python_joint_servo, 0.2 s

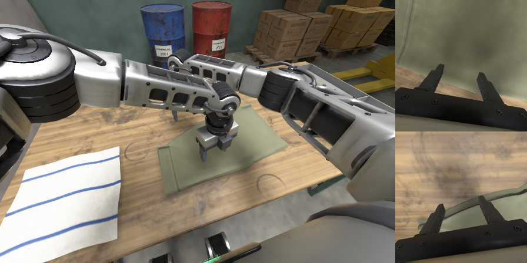R joints 75 16 -78 60 -106 89 30, 558 -107 66, 0 0 -100, 22 -98 0, 70. L joints 98 -18 -114 75 -75 67 101, 353 -153 65, 0 0 -100, 22 -98 0, 70. Torso joints 401. Base. Head -17 49. Camera 115 -23 472, 63 -20 -75, -30 -95 0
right.servo_j([1.312, 0.285, -1.370, 1.051, -1.849, 1.556, 0.521])
right.gripper.move(0.070)
left.servo_j([1.703, -0.317, -1.993, 1.308, -1.313, 1.167, 1.768])
left.gripper.move(0.070)
torso.move(0.401)
base.move(0.000, 0.000, 0.000)
head.move(-0.301, 0.851)

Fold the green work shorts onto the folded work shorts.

right.servo_j([1.312, 0.289, -1.369, 1.052, -1.848, 1.555, 0.519])
left.servo_j([1.702, -0.319, -1.993, 1.305, -1.312, 1.168, 1.766])
base.move(0.000, 0.000, -0.052)
